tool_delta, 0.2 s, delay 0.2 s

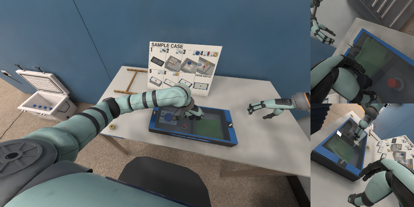R 458 419 239, 0 100 1, -87 -1 49, 43, tips 13 12 105, 18 67 105, 3 67 105. L 175 477 260, 0 99 15, -99 -2 14, 45, tips 13 -11 104, 18 -69 105, 4 -69 105. Base. Head 14 49. Camera 1400, -2 80 59, 100 2 0

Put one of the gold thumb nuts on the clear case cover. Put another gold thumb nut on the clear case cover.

R500504500500500500501t500500500i500500500m500499500 L499500495500501500502t500501500i500499500m500499500 B500500500
